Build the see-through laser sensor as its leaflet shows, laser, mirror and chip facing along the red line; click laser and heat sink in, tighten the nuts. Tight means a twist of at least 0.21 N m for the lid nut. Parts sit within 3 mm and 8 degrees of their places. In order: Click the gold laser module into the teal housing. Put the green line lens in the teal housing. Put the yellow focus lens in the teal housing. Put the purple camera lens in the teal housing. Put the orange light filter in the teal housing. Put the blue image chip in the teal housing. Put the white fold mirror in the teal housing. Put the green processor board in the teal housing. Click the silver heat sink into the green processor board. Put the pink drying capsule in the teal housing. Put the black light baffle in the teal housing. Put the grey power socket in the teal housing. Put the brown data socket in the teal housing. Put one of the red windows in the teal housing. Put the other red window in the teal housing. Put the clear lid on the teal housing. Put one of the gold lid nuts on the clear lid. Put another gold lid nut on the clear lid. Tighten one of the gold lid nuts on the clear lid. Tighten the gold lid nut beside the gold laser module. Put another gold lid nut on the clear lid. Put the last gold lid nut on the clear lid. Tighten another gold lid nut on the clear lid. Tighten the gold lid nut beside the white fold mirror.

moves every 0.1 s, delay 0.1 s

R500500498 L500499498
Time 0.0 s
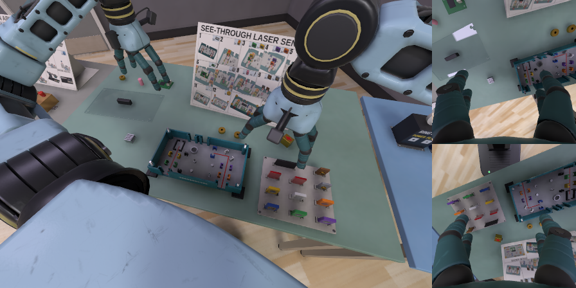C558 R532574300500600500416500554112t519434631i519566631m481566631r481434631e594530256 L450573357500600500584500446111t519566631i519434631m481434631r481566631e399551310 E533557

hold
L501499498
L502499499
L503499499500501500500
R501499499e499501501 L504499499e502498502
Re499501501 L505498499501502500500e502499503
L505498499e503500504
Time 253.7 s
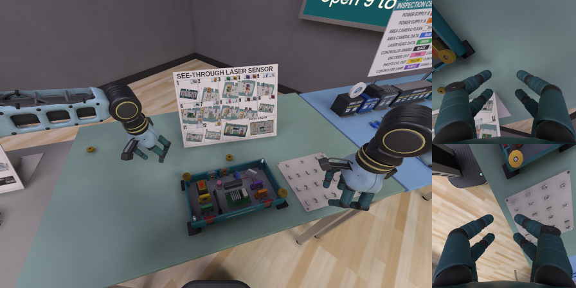C547 R579601301502600500515499599033t519476631i519524631m481524631r481475631e628551241 L450607340504599515403500523040t519528631i519472631m481472631r481528631e393534280 E500547

R537515489499469501500 L434507522507472501500
R527518492499481500500e497514481 L434508523507472501500
R515514495500491499500 L434509523508471502500
L434509523508471503500
R502503498 L434510522507472503500
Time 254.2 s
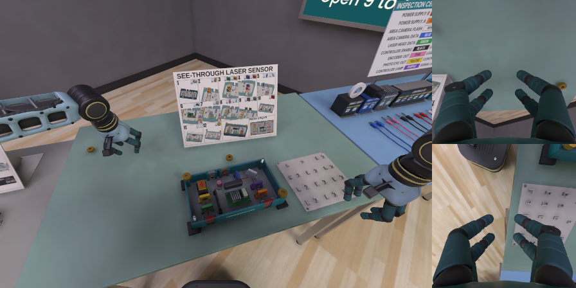C547 R596606297499600500462500593033t519476631i519525631m481524631r481475631e628560227 L421610351496597525402501481040t519528631i519472631m481472631r481528631e386539272 E500547

L435510522507473503500
L435511522507474504500
L436511522506475504500
L436512523505477505500
L439513522505480504500
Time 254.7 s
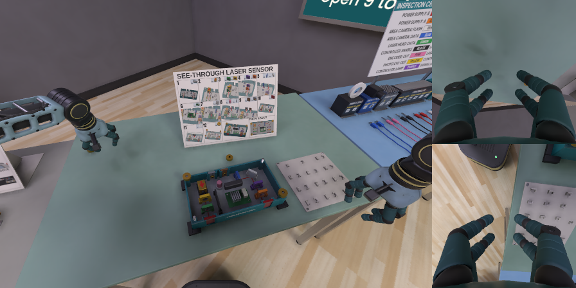C547 R597607297500600500462500592033t519476631i519525631m481524631r481475631e628560227 L396614359483594529414500449040t519528631i519472631m481472631r481528631e385543272 E500547

L445515520504484504500
L453516516503489503500
L464517512
L475517509502497501500
L486513505
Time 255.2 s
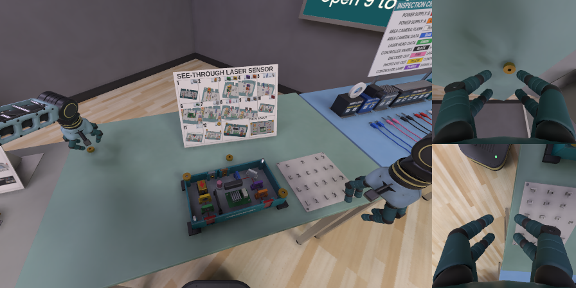C547 R597607297500600500462500592033t519476631i519525631m481524631r481475631e628560227 L373620367472592527429500430040t519528631i519472631m481472631r481528631e390548279 E500547

hold
hold
L500500500
hold
hold
hold
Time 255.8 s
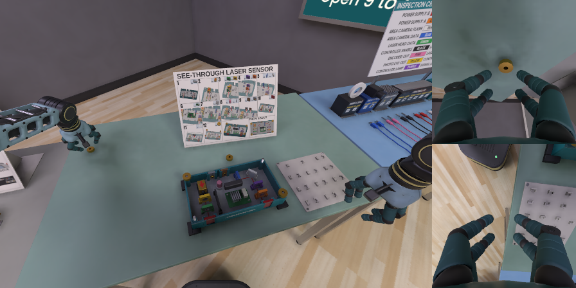C547 R597607297500600500462500592033t519476631i519525631m481524631r481475631e628560227 L368624369471592528430500428040t519528631i519472631m481472631r481528631e391551281 E500547

hold
hold
L502499499
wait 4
L496503499500496500500
L493507499500492500500
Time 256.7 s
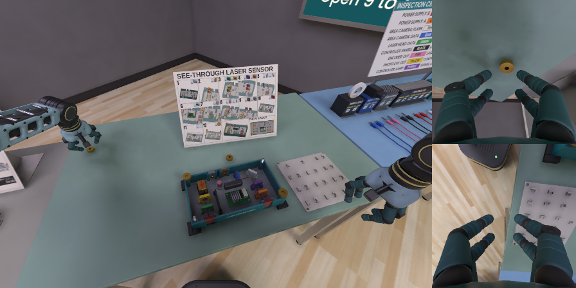C547 R597607297500600500462500592033t519476631i519525631m481524631r481475631e628560227 L368624370471591528430500428040t519528631i519472631m481472631r481528631e391551281 E500547

L493511499500492500500e509505510
L496514498t500495500i500505500m500505500r500494500
L499513499
L500510498t500495500i500505500m500505500r500494500
L500506499t500495500i500505500m500505500r500494500
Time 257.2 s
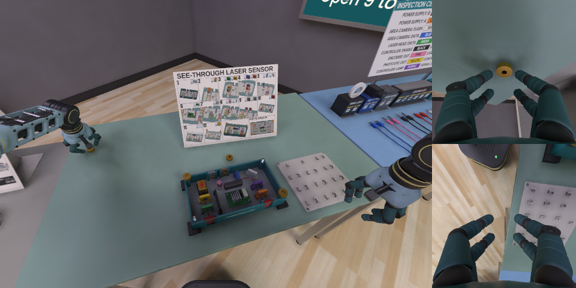C547 R597607297500600500462500592033t519476631i519525631m481524631r481475631e628560227 L366628369469592526436500423033t519524631i519475631m481475631r481524631e394553283 E500547

Lt500499500i500501500m500501500r500498500
Lt500494499i500508498m500508498r500491498
Lt500489496i500517494m500517494r500483494
Lt500484494i500524491m500523491r500477490
Lt500485494i500523490m500518492
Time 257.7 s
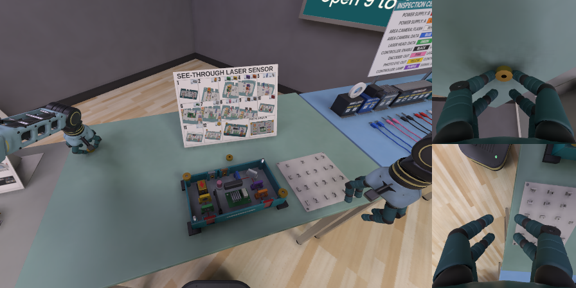C547 R597607297500600500462500592033t519476631i519525631m481524631r481475631e628560227 L366630370469592526436500423022t519519631i519480631m481485629r481514630e394553284 E500547

L500495498t500485494i500524489m500511494r500489494
L500492498i500525489
L500492498m500510495
hold
L501497499
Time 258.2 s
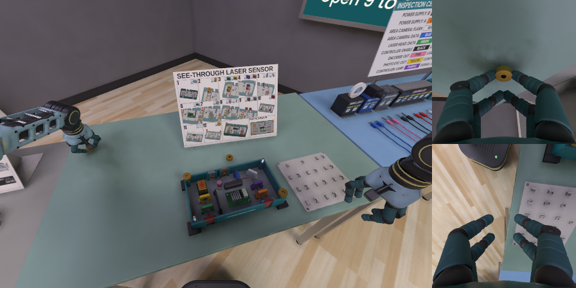C547 R597607297500600500462500592033t519476631i519525631m481524631r481475631e628560227 L366629369469592526436500423021t519518630i519481631m481494626r481505626e394553283 E500547

hold
hold
L500499499
L504495496
L512487490500499500500
L524480482500497500500e484485483
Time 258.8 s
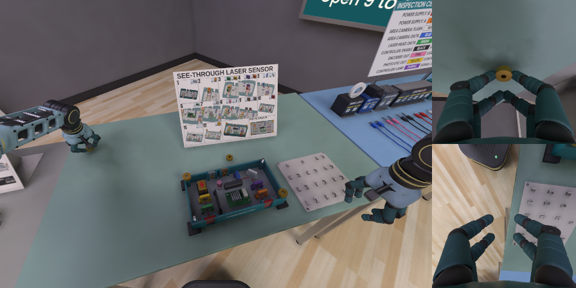C547 R597607297500600500462500592033t519476631i519525631m481524631r481475631e628560227 L366628369469592526436500423021t519518630i519481631m481494626r481505626e394552283 E500547

L537478474500495500500e481485478
L547479468500492500500e483485478
L554482464500489500500
L556485462499487500500
L557487461499486500500
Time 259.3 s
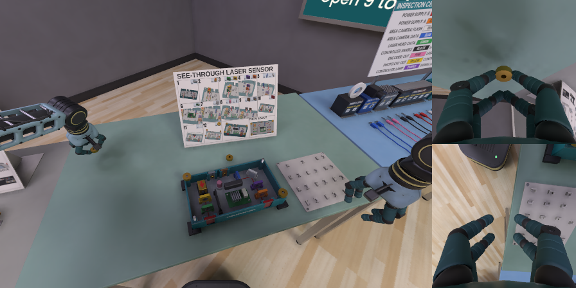C547 R597607297500600500462500592033t519476631i519525631m481524631r481475631e628560227 L381620360467591524442501418021t519518630i519481631m481494626r481505626e387546275 E500547

L557488461499485499500
L557489461499484499500
L558490461499483499500e507491508
L558490461499483499500
L558491460499482499500
